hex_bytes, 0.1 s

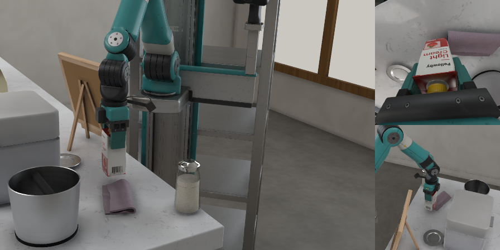R -178 475 1249, 0 100 1, 44 1 -90, 55. Camera 1524, 2 32 95, 100 -5 0

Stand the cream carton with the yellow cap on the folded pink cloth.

7FA8E38037FF7FD8E47A6
